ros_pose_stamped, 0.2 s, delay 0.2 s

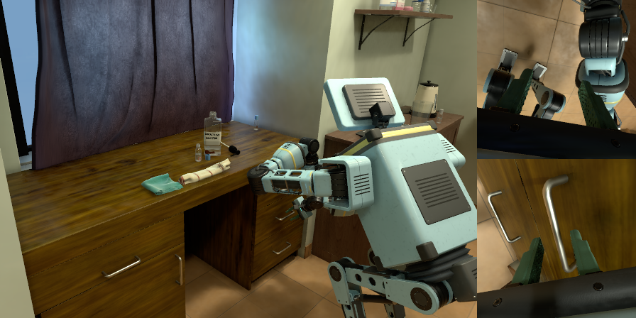R 646 46 412, 67 23 -71, 67 22 71, 36. L 448 77 672, -11 -21 -97, 34 -93 16, 60. Base. Camera -757 1166 1399, 82 -46 -36, -48 -88 4
right_pose: {position: {x: 0.6461, y: 0.0465, z: 0.4118}, orientation: {x: 0.540, y: 0.749, z: 0.312, w: 0.224}}
right_gripper: {position: 0.0357}
left_pose: {position: {x: 0.4478, y: 0.0774, z: 0.6716}, orientation: {x: 0.979, y: 0.165, z: -0.073, w: 0.094}}
left_gripper: {position: 0.0600}
base: {forward: 0.0000, left: 0.0000, turn_left: 0.000}

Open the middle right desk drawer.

right_pose: {position: {x: 0.6623, y: 0.0506, z: 0.3959}, orientation: {x: 0.540, y: 0.749, z: 0.312, w: 0.224}}
base: {forward: -0.0001, left: 0.0000, turn_left: 0.000}
